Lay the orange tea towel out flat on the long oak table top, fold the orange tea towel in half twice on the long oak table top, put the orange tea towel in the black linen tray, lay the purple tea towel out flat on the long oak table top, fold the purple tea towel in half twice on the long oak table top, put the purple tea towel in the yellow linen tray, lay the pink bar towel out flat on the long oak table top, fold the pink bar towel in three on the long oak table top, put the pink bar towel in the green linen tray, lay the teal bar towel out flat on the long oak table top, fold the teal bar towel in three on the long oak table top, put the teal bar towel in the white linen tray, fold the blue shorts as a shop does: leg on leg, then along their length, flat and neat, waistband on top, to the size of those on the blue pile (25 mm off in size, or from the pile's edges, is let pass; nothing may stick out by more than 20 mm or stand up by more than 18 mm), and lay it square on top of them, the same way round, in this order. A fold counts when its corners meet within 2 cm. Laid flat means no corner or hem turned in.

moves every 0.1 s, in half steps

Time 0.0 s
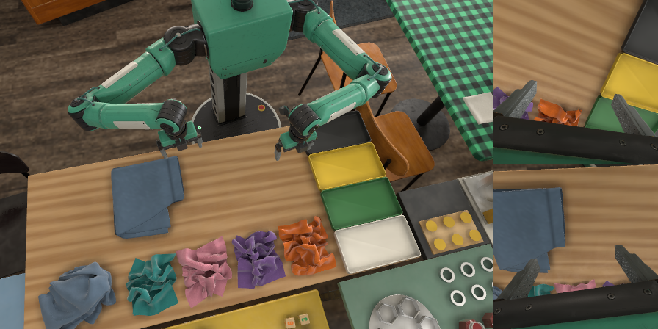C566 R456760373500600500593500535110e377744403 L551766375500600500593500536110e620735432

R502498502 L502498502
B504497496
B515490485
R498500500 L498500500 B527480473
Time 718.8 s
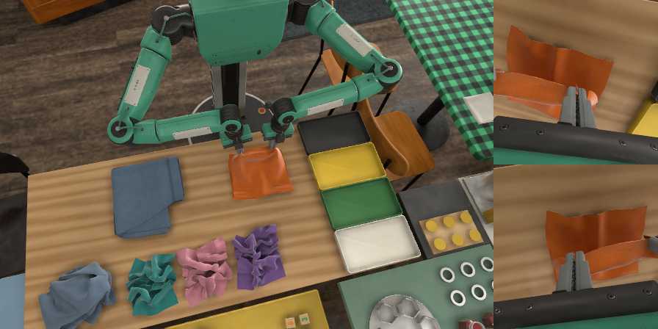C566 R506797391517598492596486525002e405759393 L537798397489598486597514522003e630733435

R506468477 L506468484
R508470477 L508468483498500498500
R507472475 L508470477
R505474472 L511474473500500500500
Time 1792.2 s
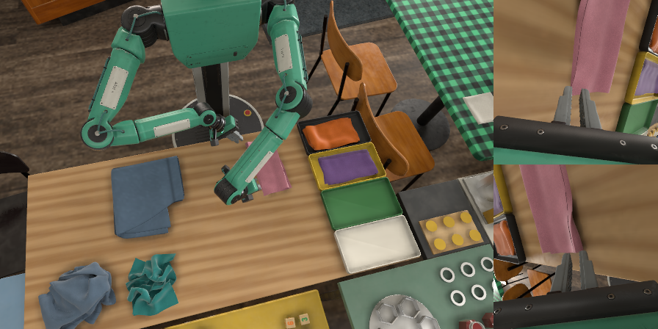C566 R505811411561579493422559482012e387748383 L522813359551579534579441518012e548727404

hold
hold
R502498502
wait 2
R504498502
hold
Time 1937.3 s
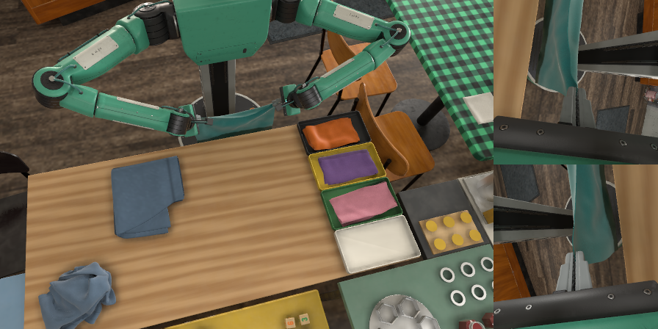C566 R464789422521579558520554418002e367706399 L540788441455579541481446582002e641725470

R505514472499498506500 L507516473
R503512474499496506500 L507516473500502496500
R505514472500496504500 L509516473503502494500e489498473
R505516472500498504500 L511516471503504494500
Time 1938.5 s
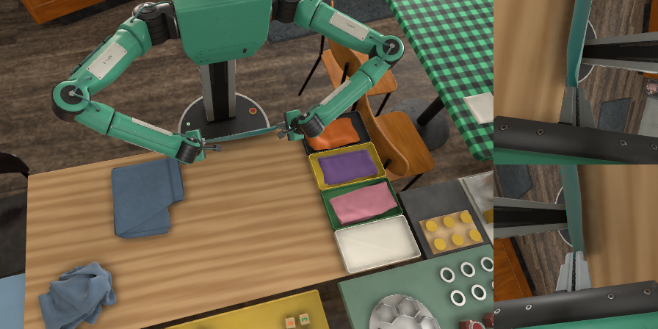C566 R468799402514580559519556420002e380710390 L546799421461580546480444580002e634729457

R507516471 L507514469
R507516471 L507514469500502500500
R507516471502498500500 L509514471
R507514471e527510487 L509514471502500500500
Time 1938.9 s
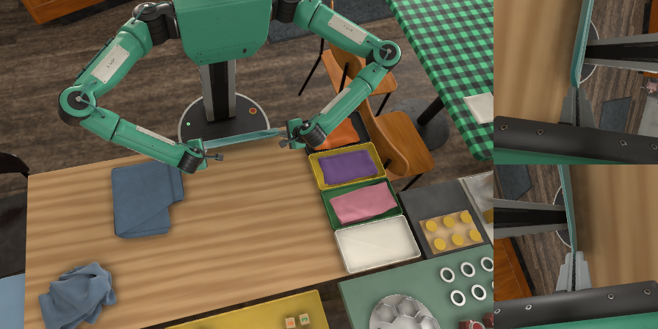C566 R470803396514579560519557420002e384714388 L548802414461579547481443580002e631731453

R507514471 L507516471
R507514471500500502500 L507516471
R507514471502502502500 L507512471500500500500e482504476
R507512469502500500500 L507512469502500500500
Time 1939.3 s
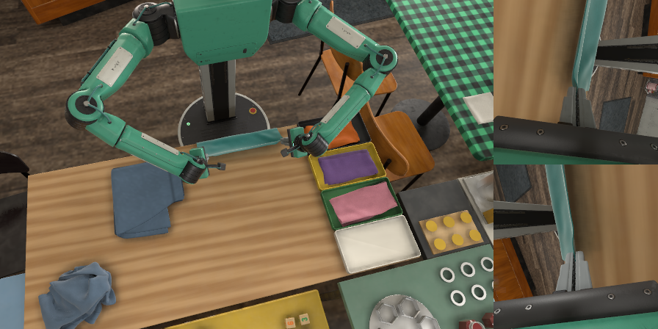C566 R471806389513578561518558421002e388716386 L549806407461579548481442580002e628733449

R505512468502500500500 L507510469
R505512470 L507512471502500500500
R507512473502500500500 L507510471502500500500
R507512473 L505510470
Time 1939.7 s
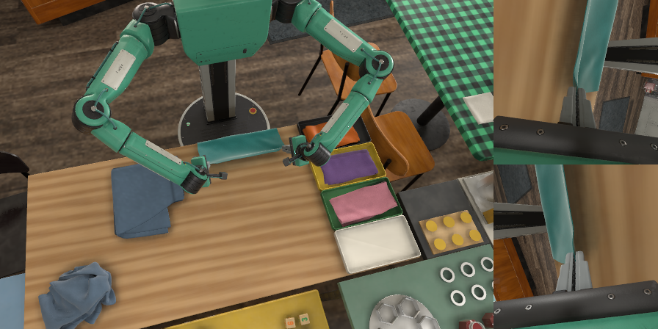C566 R473809382513577562519560422002e392719384 L551809400460578549481441578002e625734445

R507512469502500500500 L507512469502500500500
R507510469 L507512469
R507512471502500502500 L507512471502500500500
R507510471e535512489 L507512471
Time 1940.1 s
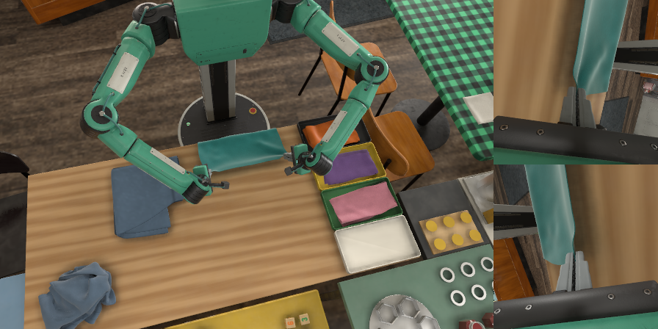C566 R475812375513576563518561423002e397722382 L552812393460577550482439577002e621737441

R507510471502500500500e533514491 L509512471502500500500
R507512471502500500500e533520491 L509512471
R507514469e537522492 L507512469502500500500e471512473
R510512465502500502500 L509512469504500498500e467510471
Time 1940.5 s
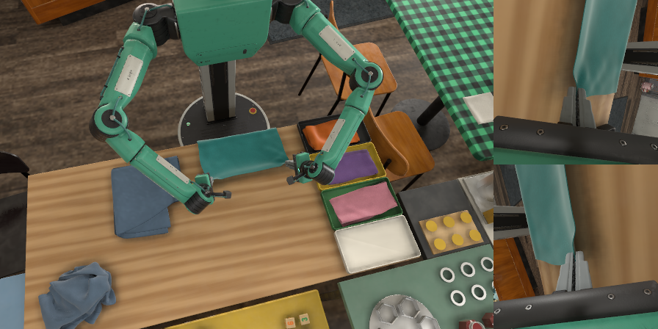C566 R476814368512575565518562424002e403725381 L554814386459575552482438576002e616739437

R510510463502500500500 L508510465e463510470
R510514465502500500500 L507512467502500500500e463516472
R508510465502500500500 L510508465502500500500
R507510467 L509510467502500500500
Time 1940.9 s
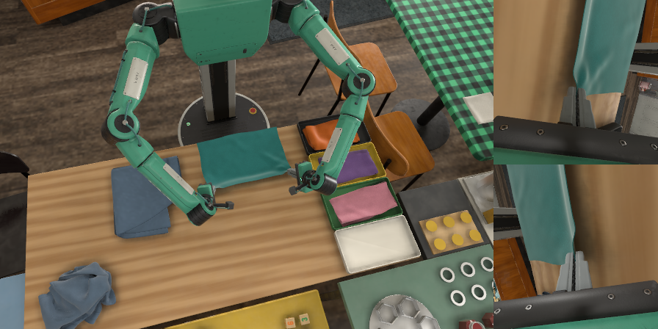C566 R478817359512574566518564425002e411730379 L556817378459574553482436575002e609741431

R507512467502500502500 L507512467
R507514469 L509514469
R507514473500500500500 L509514469
R507510473 L507514473
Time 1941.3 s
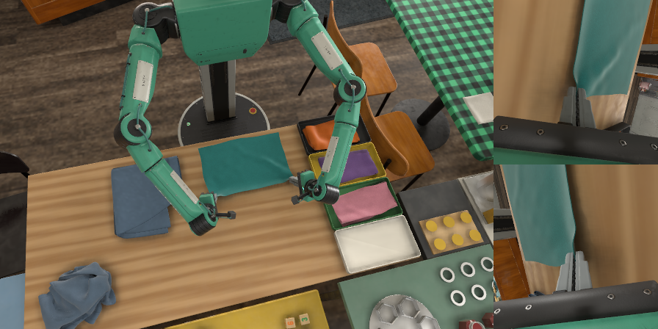C566 R480820352512573567517565426002e419735379 L558820370459574553482436575002e601744427

R504506484 L504508484
hold
R500498502
hold
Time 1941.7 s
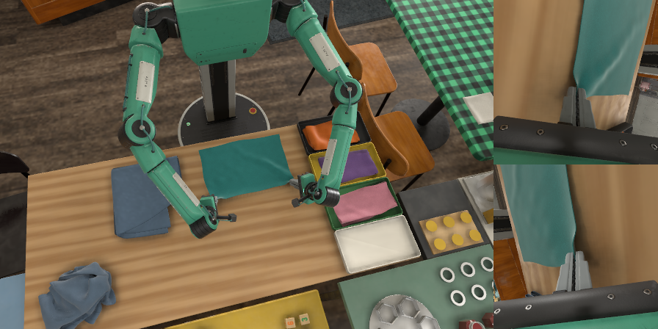C566 R480821351512574567517564426002e422737379 L558821369459574553482436575002e598745425

hold
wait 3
R498498498 L502500498
R497500494 L506500497
R496500496 L504500498
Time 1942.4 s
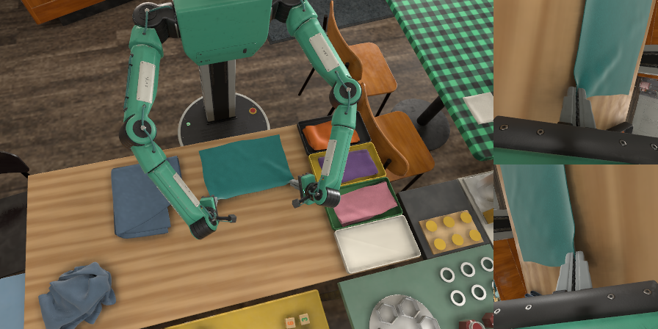C566 R480821350512574567517565426002e423737379 L559821368459574554482436575002e598746425

hold
hold
L502500502
R498498502500500500515 L502500502500500500514
R500498502500500500512 L502500502500500500512
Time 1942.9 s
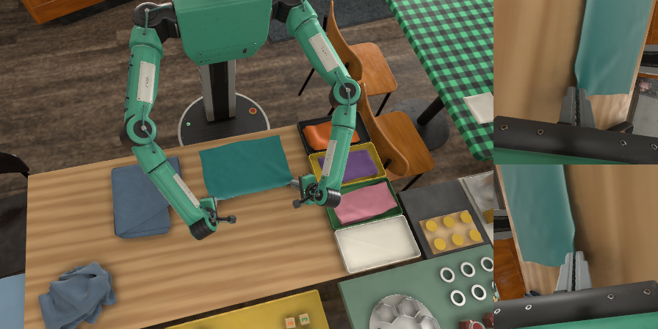C566 R480821350512574567517565426008e423737379 L559821368459574554482436574012e597746425

R500498502
hold
hold
hold
hold
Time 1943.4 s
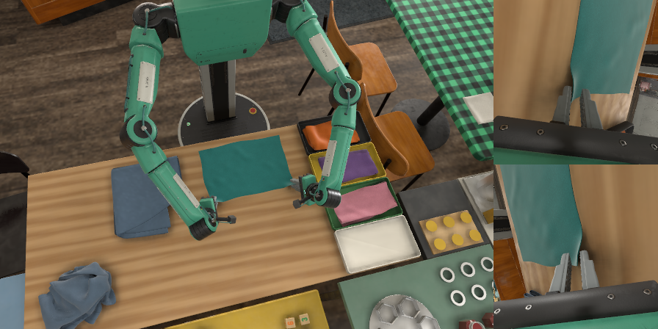C566 R480821349512574567517565426014e423737379 L559821368459574554482436575014e597746425

R503498490 L501496490
R506498478 L504494478
R507496475 L505494474
R505494474 L506494477
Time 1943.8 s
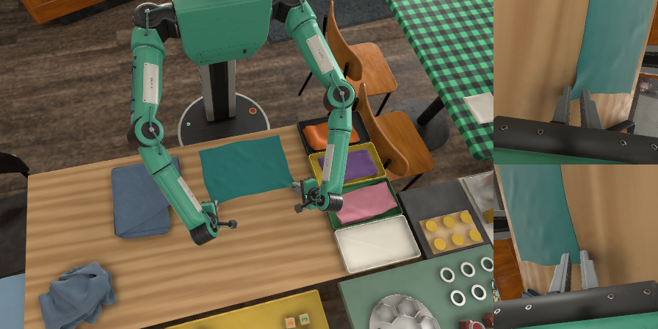C566 R481821344512573567517565426014e428740380 L560821363459574554482436574014e592746422

R506486478494500499500 L506488480494502497500
R506482482486500497500 L506482482486502497500
R504478482484500496500 L506478482484500496500
R504478482484500496500 L504480480484500496500
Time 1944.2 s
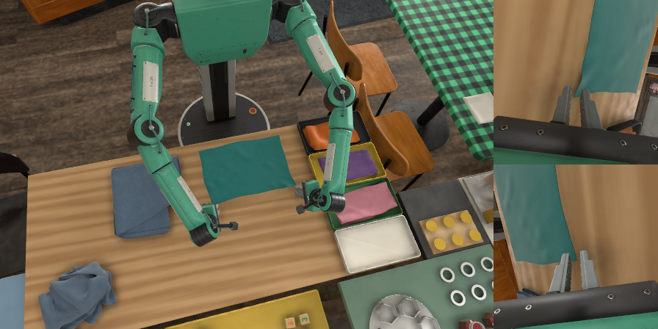C566 R483818340514579560519558421014e429737379 L561818358461579547481443580014e592744421

R504480480484500496500 L502482480484500496500
R504480480484500496500 L502482482486500497500
R503486490 L503488492490500497500
hold
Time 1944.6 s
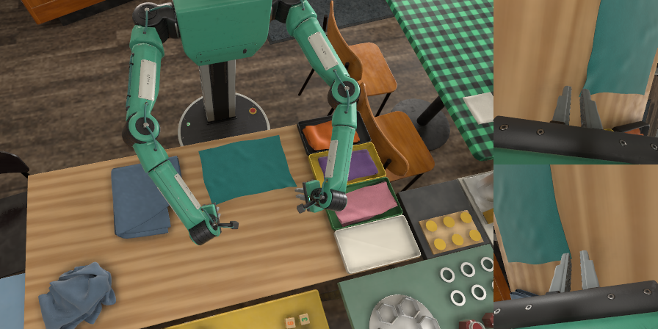C566 R483815336515583554520551416014e426733379 L562815355463583541480450584014e594740421

hold
L498498502
R500494504498500500530 L496494504498500500530
R503474514488498501500 L491472509491500493500
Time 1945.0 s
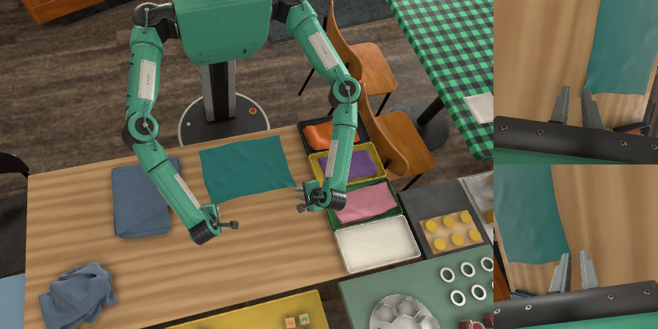C566 R483814336515584553520550415024e426732378 L561815355463584539480451585028e595740422

R507450527476496502500e450426497 L484448517481502488500
R511434533470496501500 L478434522475504486500e556436528
R513430533470496501500 L476434522473504485500e544436522
R515432528472496501500 L474436518473502485500e532438517
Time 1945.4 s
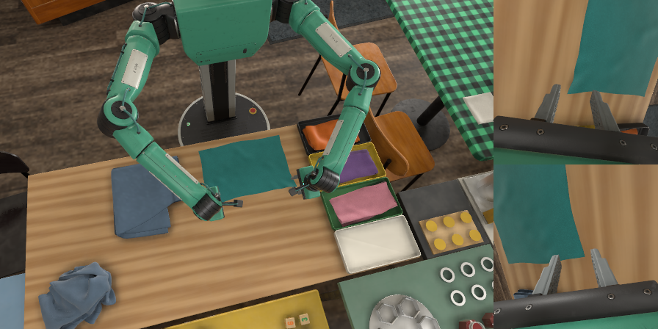C566 R486801343512593534522530407044e414714379 L557801359474594524478470593044e607727428

R513438529472498501500 L474438520477502486500
R504434539476500500500 L479434532479502490500
R493434552480500496500 L483434549480502494500
R486434557482500496500 L486434557482500496500
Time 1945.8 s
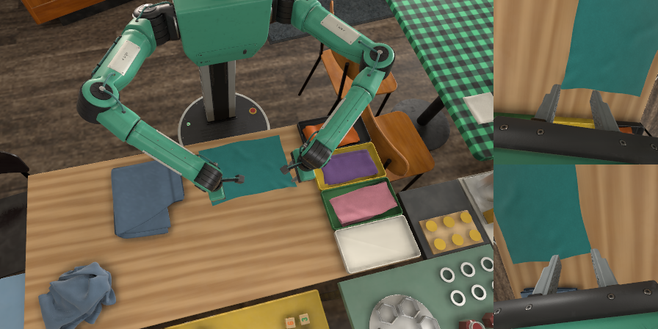C566 R486788351513598517523513404044e405699383 L553788366481598509477487596044e616715435

R486436557482500496500 L486436559482500496500
R487438553482500496500e461444528 L486438557482500496500
R487442547484498496500e467448527 L487440551484500496500
R493462529490498497500 L491462533490500499500
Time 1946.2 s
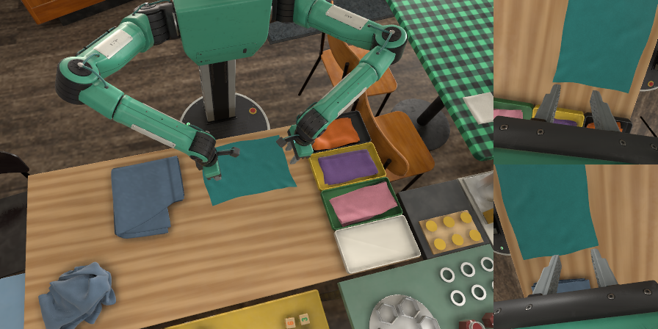C566 R484775362516599504524500403044e395686390 L550775378484599496477500597044e624706444

L497486514
hold
hold
hold
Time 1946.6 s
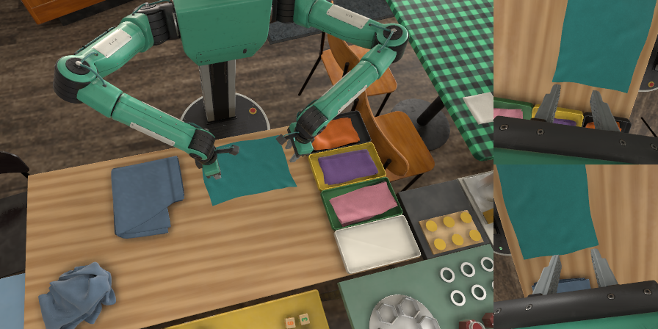C566 R484775362516599504524500403044e394685390 L550775378483598496477500597044e624705445

hold
R499494506
L498496504
hold
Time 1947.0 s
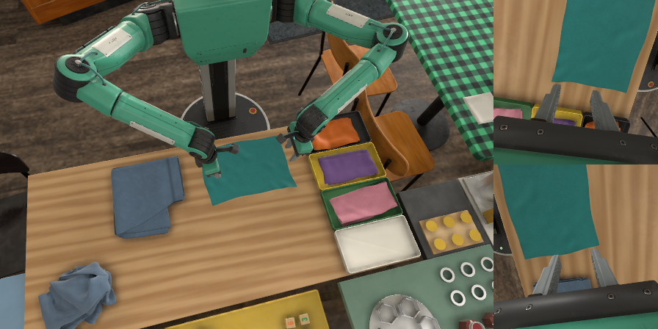C566 R484774362516599504524500403044e394685391 L550774378483598496477500597044e624705445

L500498502
hold
hold
R516502524500516498506 L502504496500514500506
R532506545500530496500 L505508488502530502500
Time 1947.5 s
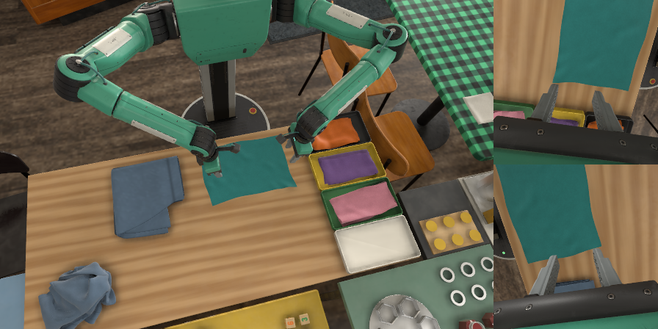C566 R486775365517598503516500401050e395684391 L550775377483598497484500599050e624705445

R539510554498534496500 L505510486502536504500
R539510552498534498500e527500493 L508510485500534504500
R541510552500534496500e531502491 L506510484500534504500
R539512550500536496500e539490494 L503508486502536504500
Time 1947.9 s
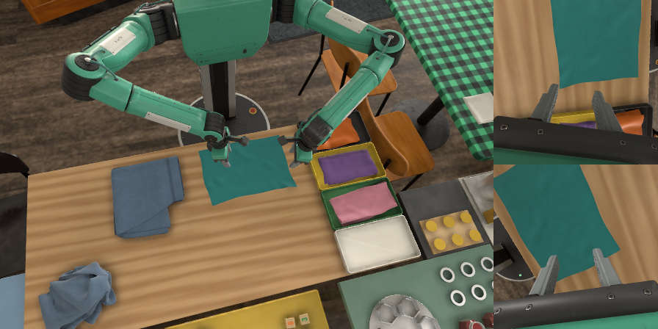C566 R495778376520598498491500400050e401682390 L552778374479598503510499599050e623709443

R539510552498536496500 L503510486502536504500
R539510554498534496500 L505510486500534504500
R541508554498534496500 L507510489500534504500
R539508552498536496500 L507508487500534504500
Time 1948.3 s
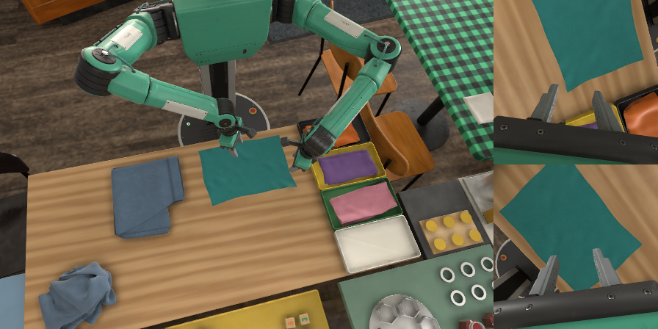C566 R504780387521597491465499406050e412676390 L553780370478597509536499593050e621713440

R539508552500536496500 L507508487500534504500
R537508552500534496500 L505512488500534502500e482510480
R539516548498536496500 L501518494500536502500e480510478
R540524542500536498500 L498524500500534500500
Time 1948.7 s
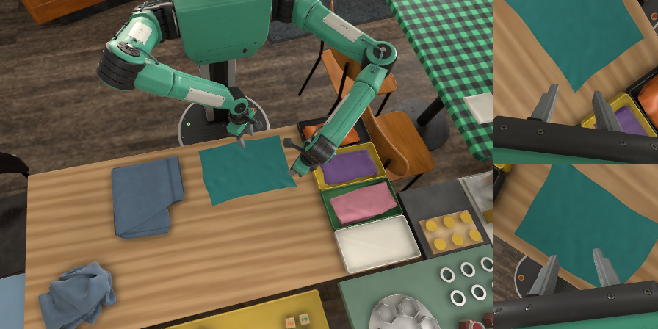C566 R512783397521597485442500419050e428671391 L554783368479597515559500581050e618715436

R542530538500534500500 L498528504500534500500
R545530537500534500500e586516508 L494528503500534500500
R544528539500536500500 L494526501500534500500
R544526539500536500500 L494526503500536498500
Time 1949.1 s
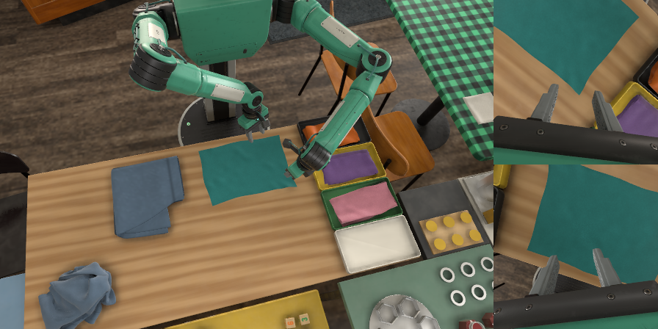C566 R522790405515597481423500437050e447674392 L553790368483596520577500563050e615720433

R542526538500534500500 L494526503500536498500
R540528538500534500500 L494528503500534500500
R542528538498536498500 L494526501500534500500
R544526541498536498500 L492526501498534500500e478508482
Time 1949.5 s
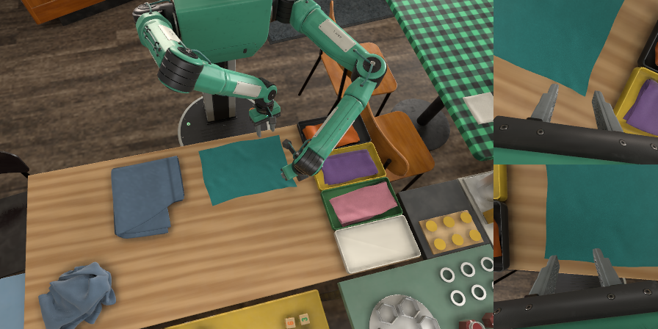C566 R532796413510597477409500459050e463679395 L552796368490597524591500541050e611723430

R544526543500534500500e560552506 L494526499498534500500
R538530538500532500500e541580488 L494530499500532500500
R522552522500520500500e519604472 L496550502500520498500
R508572505e499616466 L498570500
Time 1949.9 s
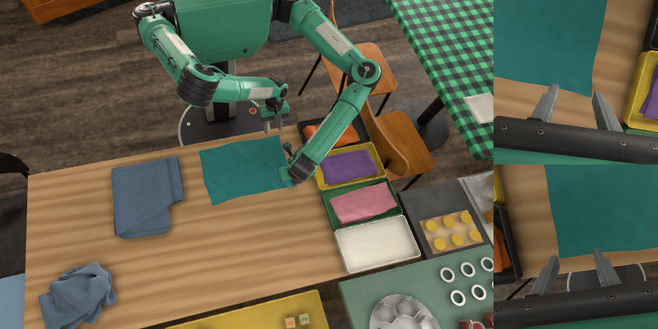C566 R539806419505597476403499477050e473694393 L552806368494597525597500523050e607726428

R498584500e487622467 L498582504
R496576500e490600479 L497576506500500500500
R496546502 L497544506
R498516502 L498514504
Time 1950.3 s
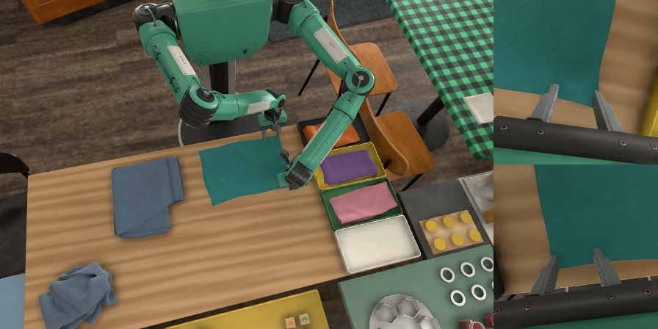C566 R539819418505597475403499477050e472714389 L552819369494597526597500523050e605734427

hold
hold
hold
hold
